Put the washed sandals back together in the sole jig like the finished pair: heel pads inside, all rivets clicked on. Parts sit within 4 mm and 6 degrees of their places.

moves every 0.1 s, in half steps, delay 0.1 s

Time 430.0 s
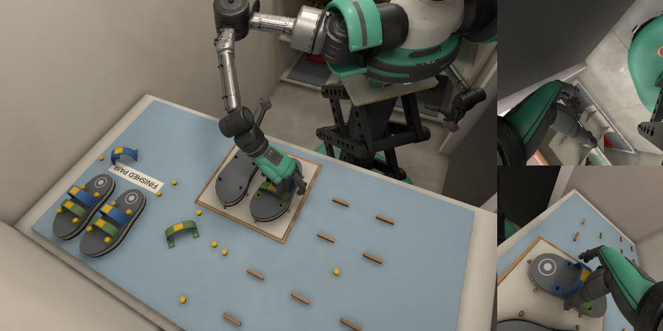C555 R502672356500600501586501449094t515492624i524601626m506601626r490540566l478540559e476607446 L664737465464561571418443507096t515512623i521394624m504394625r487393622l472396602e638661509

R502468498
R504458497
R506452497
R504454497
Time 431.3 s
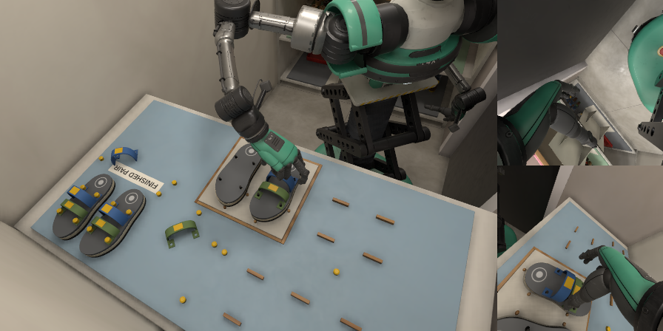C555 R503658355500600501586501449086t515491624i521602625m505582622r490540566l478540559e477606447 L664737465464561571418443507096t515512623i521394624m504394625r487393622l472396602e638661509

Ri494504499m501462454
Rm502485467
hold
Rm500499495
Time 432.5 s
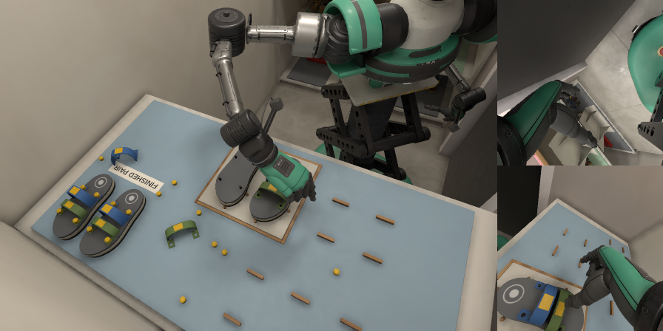C555 R511658336508599512581501442051t515501624i515591626m506544575r490540566l479539559e473610424 L664737465464561571418443507096t515512623i521394624m504394625r487393622l472396602e638661509

R541518422504504497500t500512500i500494499
R541526424t500512500i500489500
R540532422t500510500i500488500
R538534422t500510500i500488500
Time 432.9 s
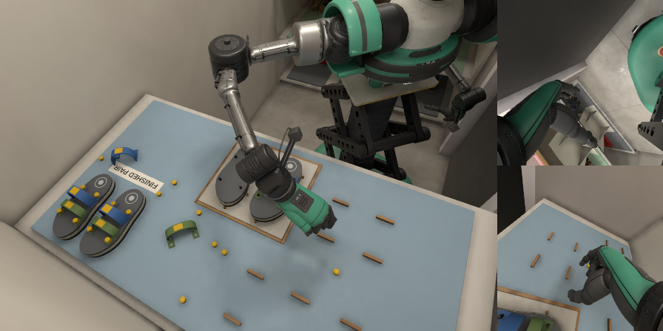C555 R520664320510598515580501440032t515515625i515580625m506544575r490540566l479539559e476617406 L664737465464561570418443507096t515512623i521394624m504394625r487393622l472396602e638661509

R536536422t500501500i500498500m500500499r500500499
R535538424t500506499i500494499m500500498r500500498l500501499
R537538428t500501500i500496500m501500500r500500499l500500501
R529536443t500503500m500500501r500500501l500500501
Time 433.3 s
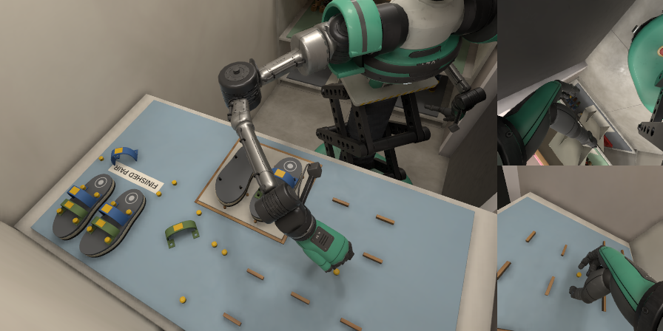C555 R528672304510598515580501440023t515521624i515573625m506544573r490540565l479539559e483625390 L664737465464561571418443507096t515512623i521394624m504394625r487393622l472396602e638661509

R517534462t500503500i500496500m500500501r500500501
R506528481t500504500i500495500
R503520494t500504500
R500510500t500501500i500499500
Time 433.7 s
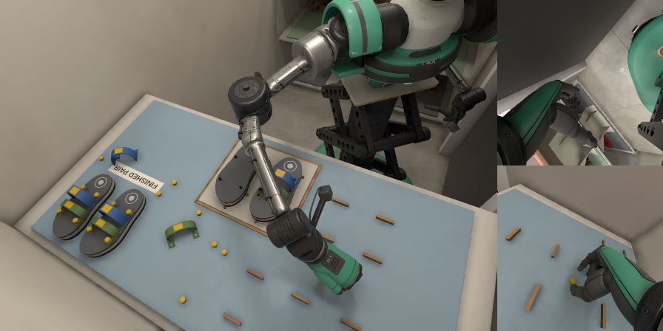C555 R530678298510598514580501440017t515524624i515568625m506543574r490540566l479539560e486628385 L664737465464561571418443507096t515512623i521394624m504394625r487393622l472396602e638661509

R500504502t500507499i500494499m500500499r500500499l500500499
Rt500501500i500499500m499500500r500501500
Rt500505499i500494499m500500499r500500499
Rt500498500i500502500m500500501r500500501
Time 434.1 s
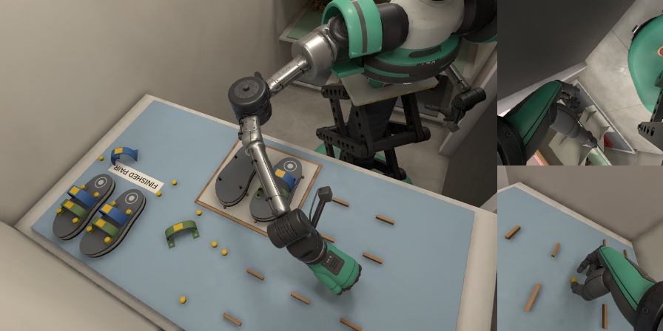C555 R530678298510599514580501440010t515528624i516564625m506543573r490540565l479539559e486628385 L664737465464561571418443507096t515512623i521394624m504394625r487393622l472396602e638661509

R498502500l500500501
R498506500
R498510502t500501500i500499500
R496514502t500506499i500494499m500500498r500500498l501500498
R496514500t500501500i499500500m500500499r500500499l501500500
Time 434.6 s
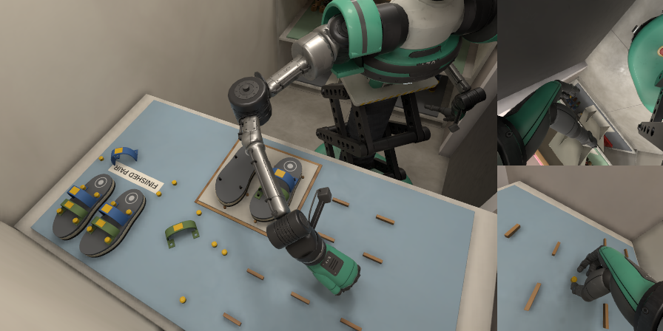C555 R530680298510599514580501440013t515527624i516566625m506543575r490540566l478539560e486628385 L664737465464561571418443507096t515512623i521394624m504394625r487393622l472396602e638661509

R498512500t500505499i500496499m500500499r500500499l500500499
R500510502t500497501i500504501m500500501r500500501l500500501
R502508502i500503501
R502506502
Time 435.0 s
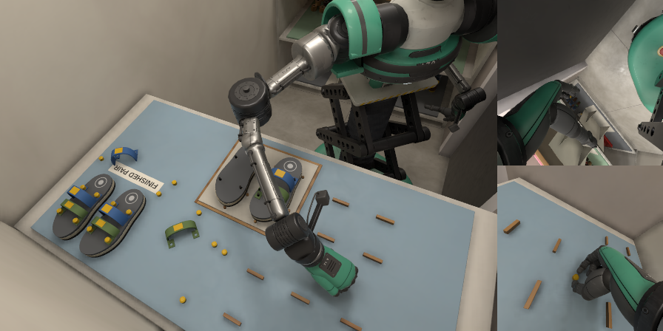C555 R529683299510599514580500440010t515529624i516565625m506543574r490540566l479539559e486629385 L664737465464561571418443507096t515512623i521394624m504394625r487393622l472396602e638661509

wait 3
R500504502i499501500
hold
Rt500499500
hold
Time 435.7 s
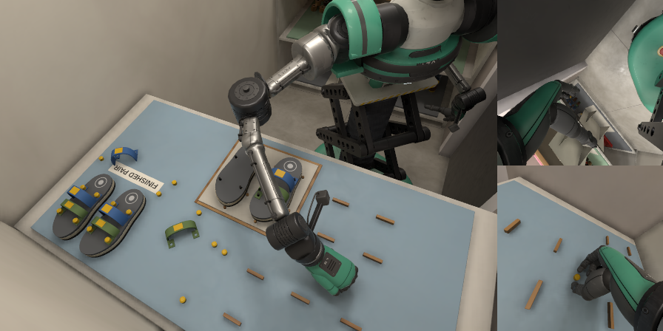C555 R530683299510599514580500440012t515527624i515566625m506543574r490540566l479539560e486629385 L664737465464561570418443507096t515512623i521394624m504394625r487393622l472396602e638661509

hold
Rt500504500i500496500
hold
Ri500495500
Rt500504500i501494500
Ri501494500
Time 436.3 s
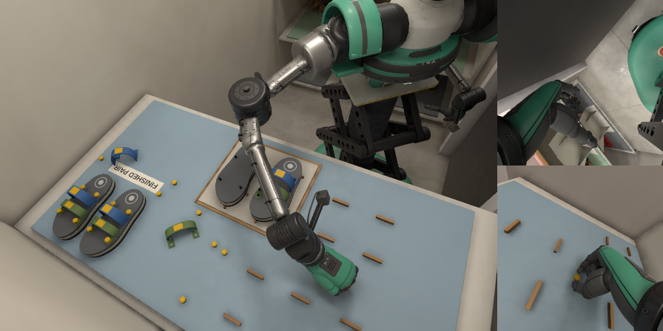C555 R530683299510599514580500440006t515532624i515563626m506543574r490540566l479539560e486629385 L664737465464561570418443507096t515512623i521394624m504394625r487393622l472396602e638661509

Rt500503500i501494500
Rt500504500i501493499
R498500502t500499500i500497499
R498492502t501504499i501493498m500500499r500500499l500500499
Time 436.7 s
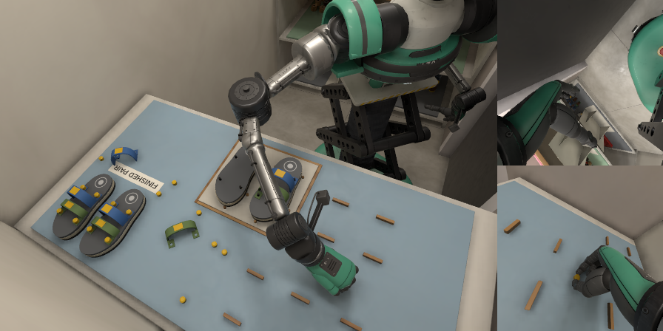C555 R530683299510599514580500440003t515533625i516559626m506543574r490540566l479539560e486629385 L664737465464561570418443507096t515512623i521394624m504394625r487393622l472396602e638661509

R498484500t501507497i501492497m500500497r500500497l501500497
R500480500t501507498i501495498e498488500
R502484500t500506499i500496499m500500497r500500497l501500497
Rt500505499m500500497r500500497
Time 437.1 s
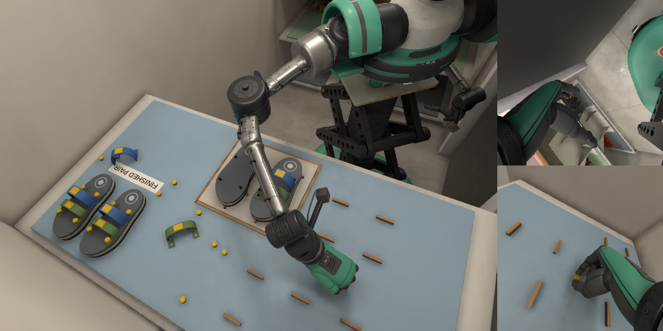C555 R529680299510599514580500440003t515533624i516558625m506544571r490540563l479539557e486627385 L664737465464561571418443507096t515512623i521394624m504394625r487393622l472396602e638661509

R500498500m500500497r500501498l500501498
hold
hold
R495482507
R488462517
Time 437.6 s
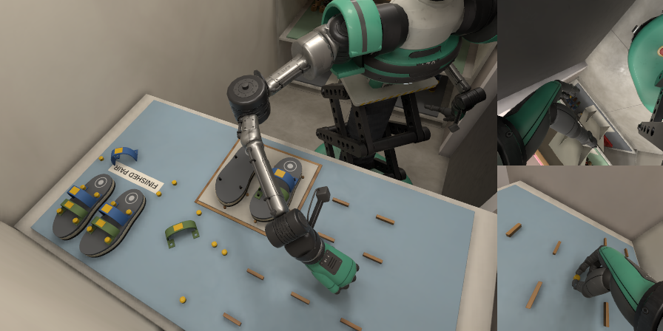C555 R529679299510599514580501440003t515533624i516558626m506544568r490541561l479540555e485627386 L664737465464561571418443507096t515512623i521394624m504394625r487393622l472396602e638661509

R478448530
R471446543500496500500
R459456558500490500500
R450470565500484500500
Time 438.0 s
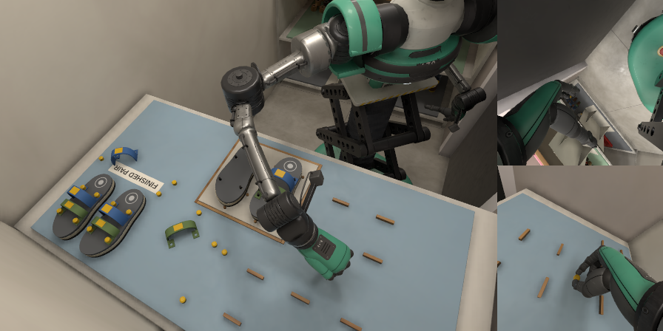C555 R524669306509599514581500442003t515533624i516558626m506544568r490541561l479540555e480622394 L664737465464561571418443507096t515512623i521394624m504394625r487393622l472396602e638661509

R445484570502482500500t501506498i501495498r500501499
R445488570502482498500i501494498m500500499
R447488572502480498500t501507498i501493498m500500498r499501498l500501499
R449488572502480500500t501508498
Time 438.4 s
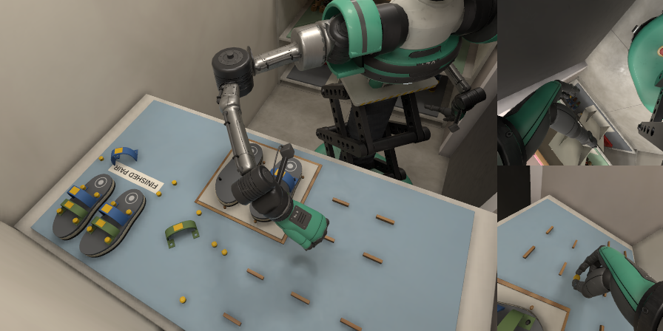C555 R513665321508599515588500452002t515533624i516558626m506544568r490542560l479540555e475617407 L664737465464561571418443507096t515512623i521394624m504394625r487393622l472396602e638661509

R454494567502484500500m500501498r500501498l500501498e490482551
R459500558500488500500m500501498e493488545
R468508545500492500500r500500498
R480512534
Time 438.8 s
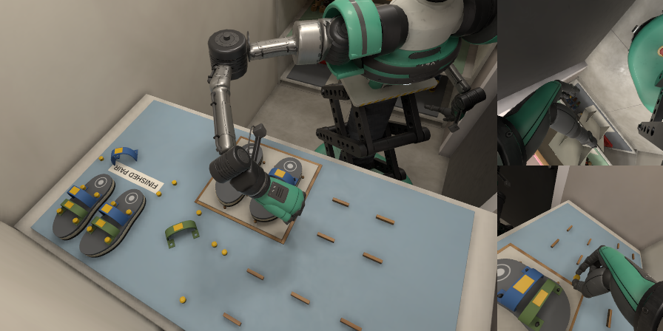C555 R503664335506599515592500462003t515534624i516558626m507545566r490542558l479541553e474613417 L664737465464561570418443507096t515512623i521394624m504394625r487393622l472396602e638661509

R489516525t500505499i501495499
R494512517502500500500t500504499m500499501r500500501l500499501
Rm500499502r500500502
Rl500499502
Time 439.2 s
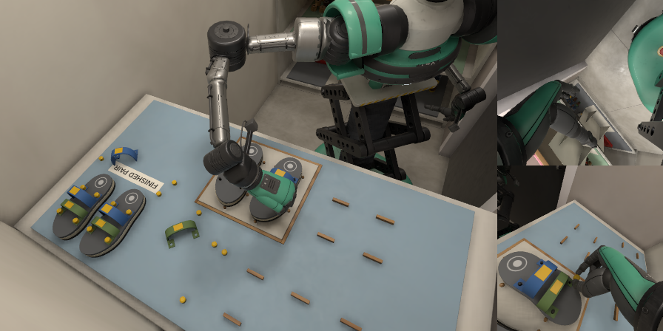C555 R501667339506599516593501463003t515534624i516558626m507544566r490542558l478541553e473612420 L664737465464561571418443507096t515512623i521394624m504394625r487393622l472396602e638661509

hold
hold
R498502500
R498508500
R500512500
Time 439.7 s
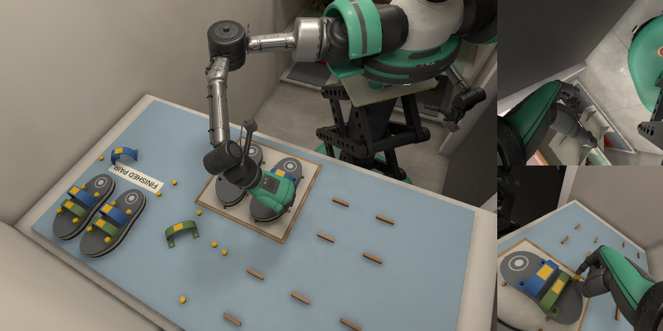C555 R501667339506599516593501463003t515533624i516558626m507544567r490542560l478540554e473612420 L664737465464561570418443507096t515512623i521394624m504394625r487393622l472396602e638661509

R500514502
R500514502
R500512502
R500510502
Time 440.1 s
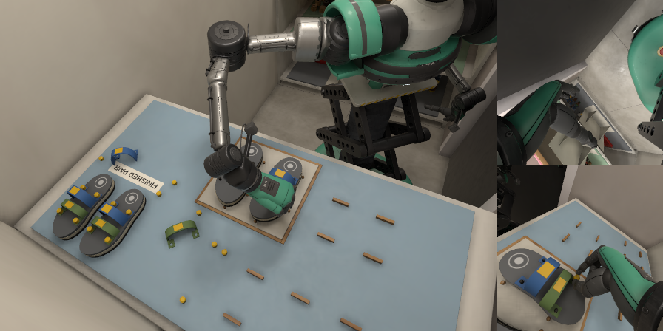C555 R501670340506599516593501463003t515533624i516558626m507544567r490542560l478540554e473612420 L664737465464561571418443507096t515512623i521394624m504394625r487393622l472396602e638661509

R500506502
R500502500
hold
hold
R502502498
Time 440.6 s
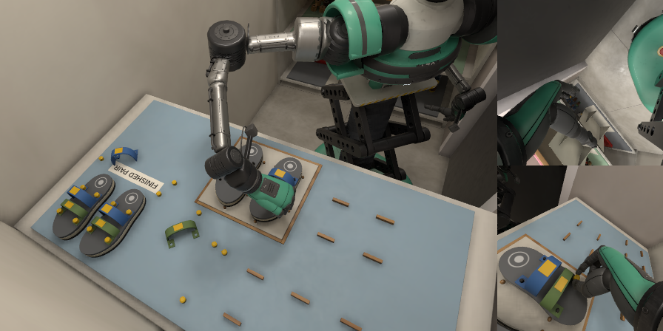C555 R501672340506599516593501463003t515533624i516558626m507544567r490542560l478540554e473612420 L664737465464561571418443507096t515512623i521394624m504394625r487393622l472396602e638661509

hold
R502506500
R500508500
hold
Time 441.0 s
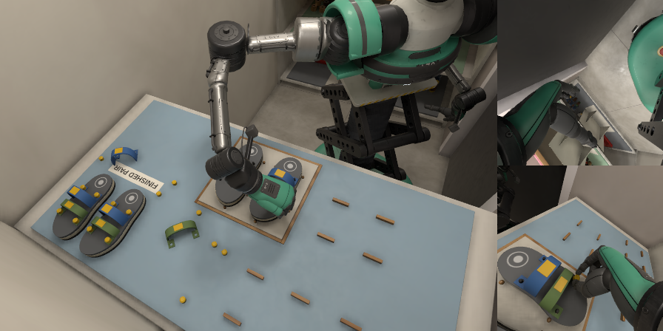C555 R501672340506599516593501463003t515533624i516558626m507544567r490542560l478540554e473612419 L664737465464561571418443507096t515512623i521394624m504394625r487393622l472396602e638661509

hold
hold
Rt501505499m500500501r500499501
hold
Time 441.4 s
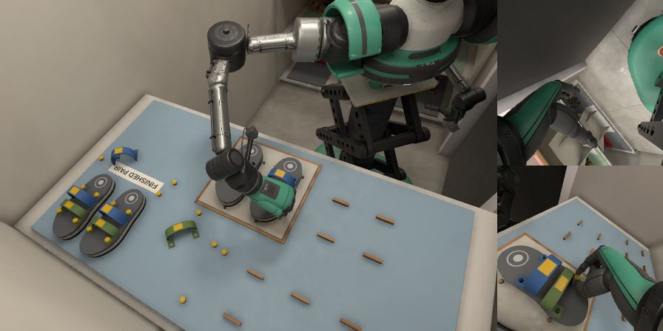C555 R501673340506599516593501463003t515533624i516558626m507544567r490542560l478540554e473612419 L664737465464561571418443507096t515512623i521394624m504394625r487393622l472396602e638661509

R500502500
R500506500
R502508500
R502508500
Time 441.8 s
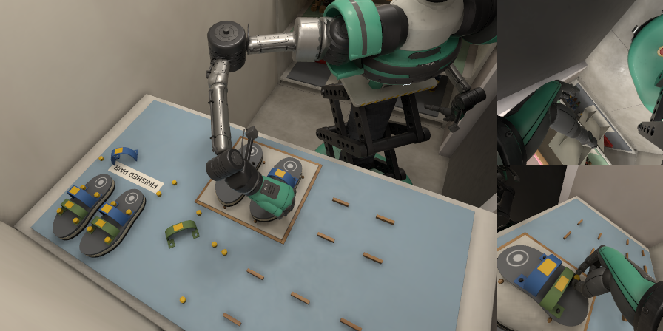C555 R501674340506599516593501463003t516533624i516558626m507544568r490541560l478540555e473612419 L664737465464561570418443507096t515512623i521394624m504394625r487393622l472396602e638661509

hold
R500504500
Rt501507498
Rt501508498i500495498m500500499r500501499
Rt501511497i501492497l501501499
Rt502519494i503484494
Rt503527489i504477490m500500498r500500498l500501498
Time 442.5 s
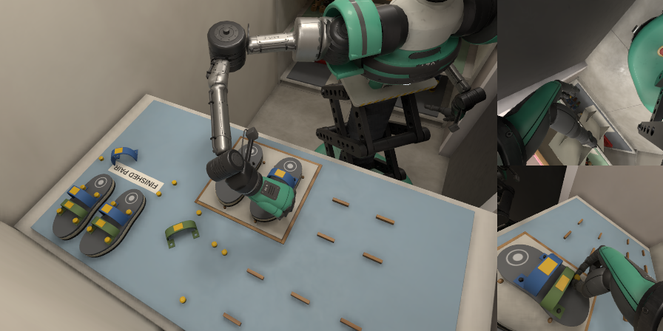C555 R501674340506599516593501463002t516533624i516557626m507544567r490542560l479541554e473612419 L664737465464561570418443507096t515512623i521394624m504394625r487393622l472396602e638661509

Ri504477489m500500497r500501497
Ri503476489l500501498
R502504500m500501498
R502506500m500501498
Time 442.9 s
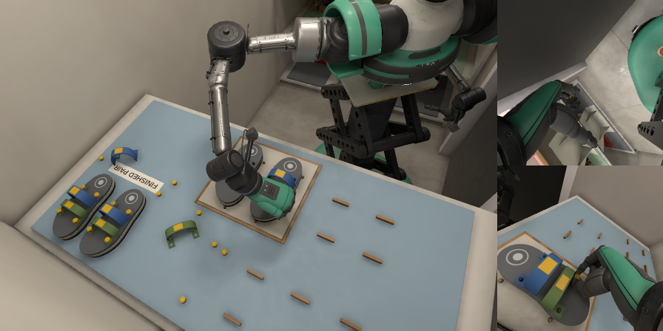C555 R501675340506599516593501463001t516535624i517557626m507544564r490543557l478542552e473612419 L664737465464561570418443507096t515512623i521394624m504394625r487393622l472396602e638661509

hold
hold
R502500500t502520492i502482492r499500499l500500499
R502498500t501516494i501485494
R500494500t501514496i501488496
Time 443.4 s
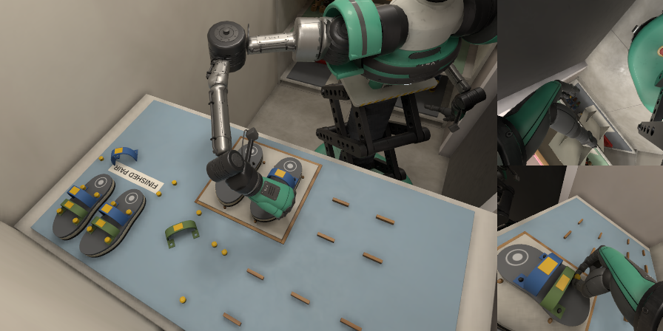C555 R501675340506599516593501463002t516534624i516557625m507545563r490543556l478542551e473612419 L664737465464561571418443507096t515512623i521394624m504394625r487393622l472396602e638661509

R500492498t502512497i502491497
Rt501506499i500496499
Rm500500502r500500501l501499502
Rm500499503r500499502
R500498500i501494498l501499502
